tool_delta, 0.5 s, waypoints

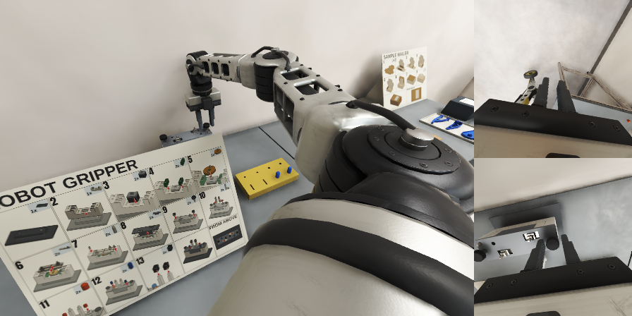R -114 368 610, 0 100 0, 88 0 48, 33. L -565 270 -299, 0 100 0, -52 1 85, 18. Base. Head -55 41. Camera 503, 0 66 75, 100 0 0

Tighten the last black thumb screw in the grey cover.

R500500500500500497467 L500500500501499500500 B500500500 E502500
